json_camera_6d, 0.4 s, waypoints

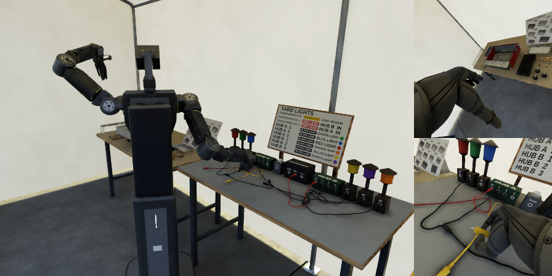R 209 209 1745, -39 75 53, 60 -22 77, 3, tips 14 27 90, 16 47 91, 6 38 53, -8 35 48, -18 34 44. L -674 -391 1818, 0 96 28, 17 28 -95, 81, tips 13 10 103, 18 -89 104, 3 -90 105, -11 -90 102, -24 -88 86. Base. Camera 1570, 0 -96 -28
{"right": {"position": [0.209, 0.209, 1.745], "rotation": [-0.697, -0.617, 0.366, 0.600, -0.222, 0.769], "gripper": 0.003, "thumb": [0.014, 0.027, 0.090], "index": [0.016, 0.047, 0.091], "middle": [0.006, 0.038, 0.053], "ring": [-0.008, 0.035, 0.048], "little": [-0.018, 0.034, 0.044]}, "left": {"position": [-0.674, -0.391, 1.818], "rotation": [0.986, -0.048, 0.158, 0.165, 0.276, -0.947], "gripper": 0.081, "thumb": [0.013, 0.010, 0.103], "index": [0.018, -0.089, 0.104], "middle": [0.003, -0.090, 0.105], "ring": [-0.011, -0.090, 0.102], "little": [-0.024, -0.088, 0.086]}, "base": [0.000, 0.000, 0.000]}

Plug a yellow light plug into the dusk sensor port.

{"right": {"position": [0.241, 0.195, 1.767], "rotation": [-0.365, -0.691, 0.624, 0.908, -0.116, 0.403], "gripper": 0.000, "thumb": [0.015, 0.032, 0.088], "index": [0.016, 0.041, 0.088], "middle": [0.006, 0.038, 0.052], "ring": [-0.008, 0.035, 0.047], "little": [-0.017, 0.034, 0.044]}, "left": {"position": [-0.674, -0.391, 1.818], "rotation": [0.986, -0.048, 0.158, 0.165, 0.277, -0.947], "gripper": 0.081, "thumb": [0.013, 0.010, 0.103], "index": [0.018, -0.089, 0.104], "middle": [0.003, -0.090, 0.105], "ring": [-0.011, -0.090, 0.102], "little": [-0.024, -0.088, 0.086]}, "base": [0.000, 0.000, 0.000]}
